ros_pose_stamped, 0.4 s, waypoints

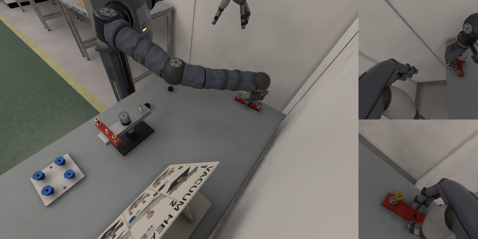R 703 -193 16, 1 0 -100, 42 91 0, 19, tips 15 29 124, 24 63 126, 7 63 125, -10 41 58, -21 40 53. L 523 -84 313, 0 0 -100, -100 0 0, 96, tips 15 12 123, 21 -106 124, 4 -106 125, -13 -107 122, -28 -104 102. Base. Camera 487 -830 587, -12 61 -78, 97 23 3
right_pose: {position: {x: 0.7025, y: -0.1933, z: 0.0155}, orientation: {x: 0.215, y: 0.977, z: 0.001, w: 0.004}}
right_gripper: {position: 0.0189}
right_thumb: {thumb_x: 0.0152, thumb_y: 0.0291, thumb_z: 0.1241}
right_index: {index_x: 0.0239, index_y: 0.0629, index_z: 0.1257}
right_middle: {middle_x: 0.0066, middle_y: 0.0631, middle_z: 0.1254}
right_ring: {ring_x: -0.0097, ring_y: 0.0407, ring_z: 0.0579}
right_little: {little_x: -0.0215, little_y: 0.0404, little_z: 0.0527}
left_pose: {position: {x: 0.5233, y: -0.0836, z: 0.3129}, orientation: {x: 0.707, y: -0.707, z: 0.000, w: 0.000}}
left_gripper: {position: 0.0960}
left_thumb: {thumb_x: 0.0151, thumb_y: 0.0120, thumb_z: 0.1231}
left_index: {index_x: 0.0211, index_y: -0.1057, index_z: 0.1242}
left_middle: {middle_x: 0.0040, middle_y: -0.1062, middle_z: 0.1253}
left_ring: {ring_x: -0.0126, ring_y: -0.1069, ring_z: 0.1215}
left_little: {little_x: -0.0281, little_y: -0.1044, little_z: 0.1022}
base: {forward: 0.0000, left: 0.0000, turn_left: 0.000}

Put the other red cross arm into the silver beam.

right_pose: {position: {x: 0.6987, y: -0.1929, z: 0.0407}, orientation: {x: 0.215, y: 0.977, z: 0.001, w: 0.004}}
right_gripper: {position: 0.0042}
right_thumb: {thumb_x: 0.0164, thumb_y: 0.0452, thumb_z: 0.1189}
right_index: {index_x: 0.0227, index_y: 0.0548, index_z: 0.1228}
right_middle: {middle_x: 0.0058, middle_y: 0.0543, middle_z: 0.1222}
right_ring: {ring_x: -0.0097, ring_y: 0.0416, ring_z: 0.0561}
right_little: {little_x: -0.0214, little_y: 0.0413, little_z: 0.0509}
left_pose: {position: {x: 0.5232, y: -0.0838, z: 0.3128}, orientation: {x: 0.707, y: -0.707, z: 0.000, w: 0.000}}
base: {forward: 0.0002, left: 0.0000, turn_left: 0.001}
